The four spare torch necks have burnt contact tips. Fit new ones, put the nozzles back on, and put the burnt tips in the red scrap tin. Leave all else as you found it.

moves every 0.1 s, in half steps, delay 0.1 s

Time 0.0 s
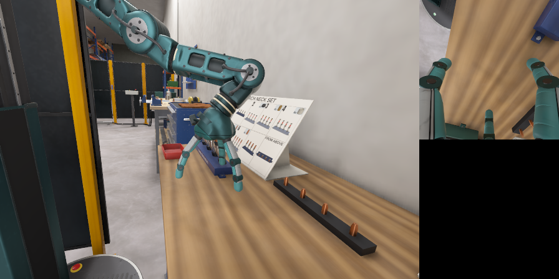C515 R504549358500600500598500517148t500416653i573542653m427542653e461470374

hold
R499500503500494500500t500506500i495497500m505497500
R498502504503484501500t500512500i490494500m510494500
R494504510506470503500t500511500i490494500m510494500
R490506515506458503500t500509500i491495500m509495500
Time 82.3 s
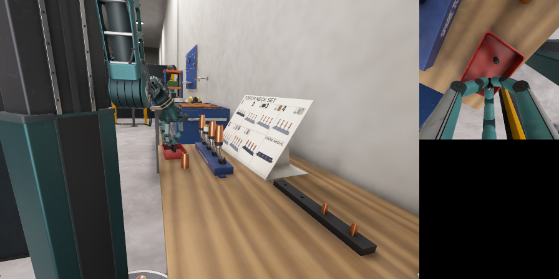C515 R460558446500600500407500462007t500490652i511507652m490506653e449502374

R500526500
hold
hold
hold
hold
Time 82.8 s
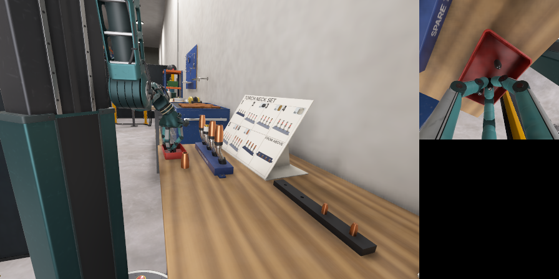C515 R460562446500600500407500463007t500490652i511507652m490506653e449502374

Rt500507497i492495496m509494495
R500500500500502500500t500502499i497498499m503498499
Rt500499500i501500500m499500500
R500496500500504500500t500499500m499501500
R500478500t500498499i501501499m499501499
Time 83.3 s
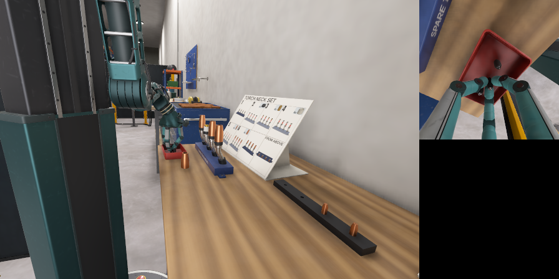C515 R460562446500600500407500463009t500489653i512507653m489506653e449502374

R499456498t500498499i502501499m498501499
R500442488500504500500t500494500i505503500m495503500
R504440472500508500500i504502500m496502500
R514446445500512500500i502501500
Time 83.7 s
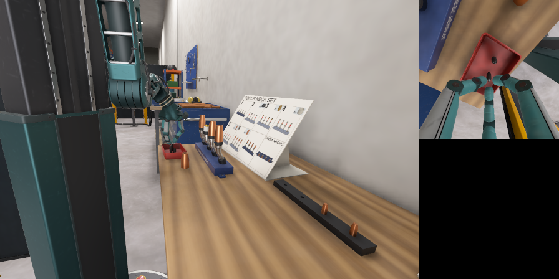C515 R460553445500600500406500466017t500484652i516509652m486508653e449502374

R525454420500516500500
R536468403499518498500
R544478398497518499500
R552488400498518501500
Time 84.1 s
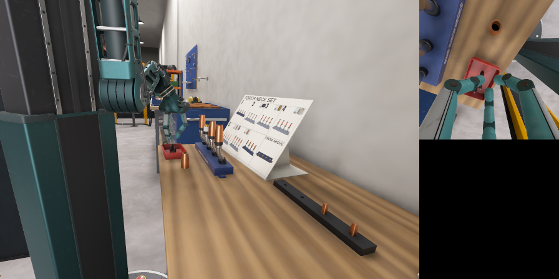C515 R466544428500600501403500477020t500482653i517510652m484509653e450504362

R557494404498520501500
R562498408499518498500
R566498410499518498500
R568500411499518498500
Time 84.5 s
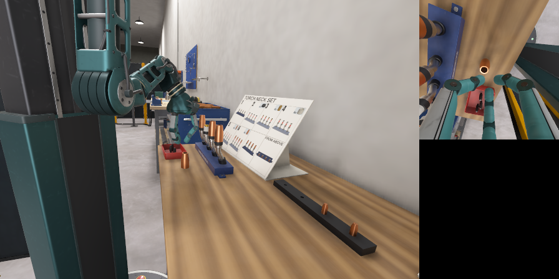C515 R478543408500600501400500490021t500482653i517510652m484509653e448503345

R572502414499518498500
R575504419499518498500
R579504421499518498500
R583504424499516498500
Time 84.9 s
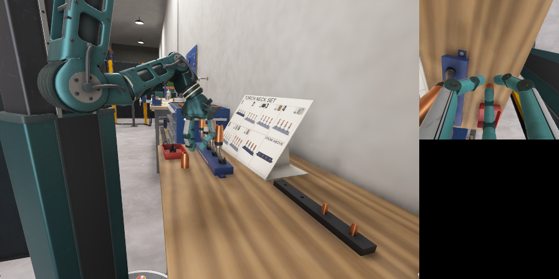C515 R493543390499600501400499504021t500482653i517510652m484509653e437501339

R585506427498516497500
R589508430498516497500
R591508430499516498500
R594508431499516498500
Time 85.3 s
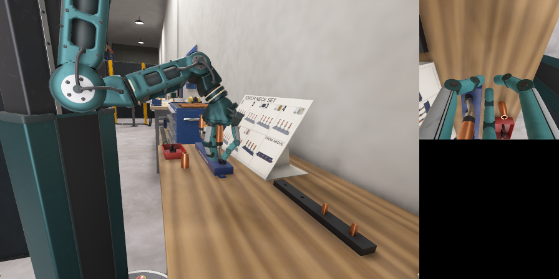C515 R510544374500600501401499516021t500482653i517510652m484509653e434502349

R594508435499516498500
R596510439497516499500
R597510441497514499500
R599510444499514498500
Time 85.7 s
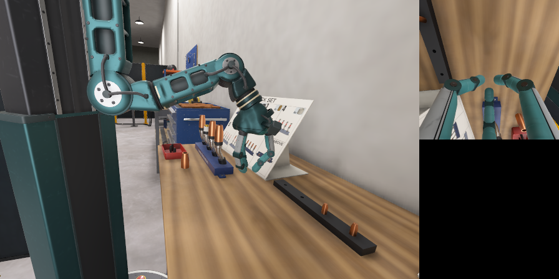C515 R530546361499600501404499527021t500482653i517510652m484509653e447504357

R601510448499512498500
R602512449499512498500
R603514454499512498500
R602518461499512498500
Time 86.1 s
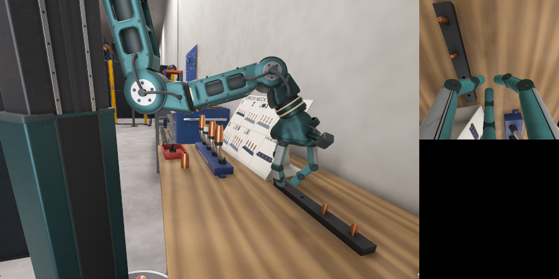C515 R550549349499600501407499536021t500482653i517510652m484509653e467502357

R595518468499510498500
R573520478499508498500
R548518488
R524512497
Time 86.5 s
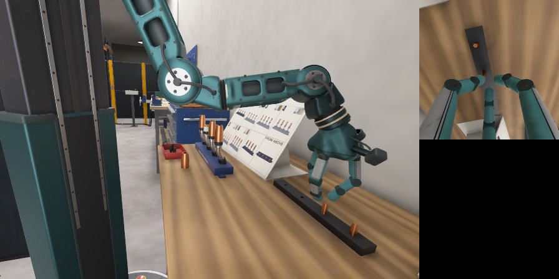C515 R568553343499600501409499542021t500482653i517510652m484509653e485496355

hold
R500500500499500498500
R500498500
R500502500
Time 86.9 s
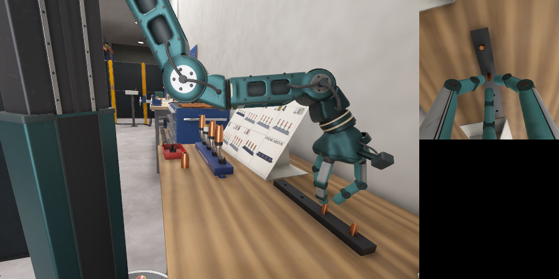C515 R570554342500600500409500542021t500482653i517510652m484509653e488495355

R501516502
R501530502
R500536500
R500532500
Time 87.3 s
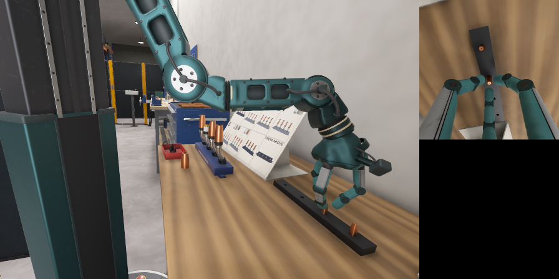C515 R570558343500600500409500542021t500482653i517510652m484509653e488495355

R500520500
hold
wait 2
Rt500505500i497498501m505497500
hold
